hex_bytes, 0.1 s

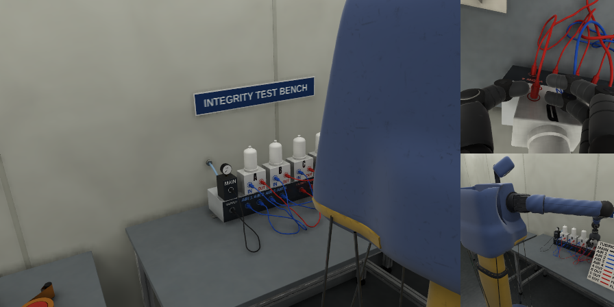R 455 644 1654, -5 100 7, -84 -1 -55, 24, tips 0 -24 159, 15 22 160, -15 22 160. Base. Camera 799, -2 32 95, 100 6 0

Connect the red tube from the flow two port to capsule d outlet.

88B89675C7FC7ED7FFD73800800800800800800800800800800800800
